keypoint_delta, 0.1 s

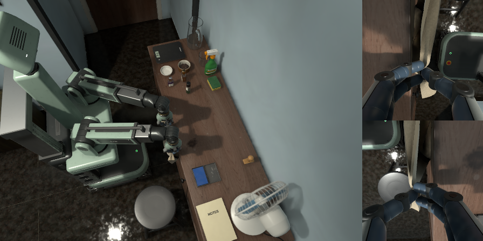R -45 1259 437, 0 100 0, 96 0 28, 0, tips 0 -15 142, 12 -5 144, -12 -4 143. L -95 1258 603, 1 100 0, -96 1 -27, 0, tips 0 7 145, 12 -6 147, -12 -6 145. Camera 2134, 0 89 45, 100 0 0

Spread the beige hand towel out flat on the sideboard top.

R470498491500500500500500500t500530481i500477483m500478485 L471499492499499500499500500t500465473i500531480m500527484
